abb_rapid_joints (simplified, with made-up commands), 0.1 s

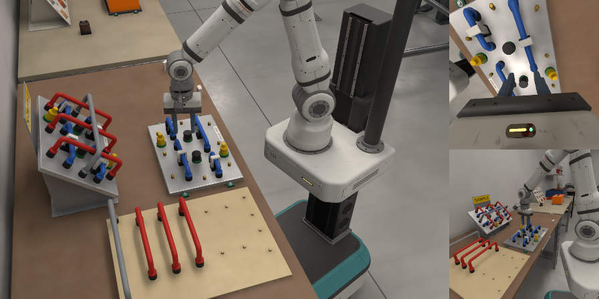R joints 29 11 123 0 46 -85, 415 -199 97, 0 0 -100, 82 -57 0, 41. Torso joints 453. Base. Camera 1025 784 978, -47 -60 -64, -79 62 0
MoveAbsJ [29.4,11.3,123.1,0.2,45.5,-84.7], v10, fine, tool0;
g_MoveTo 41.1;
Set_torso [452.8];
Set_base [0.0,0.0,0.0];

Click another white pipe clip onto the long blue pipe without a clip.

MoveAbsJ [35.3,10.7,124.4,-0.2,44.9,-80.9], v300, fine, tool0;
g_MoveTo 42.3;
Set_base [-0.1,0.0,0.0];
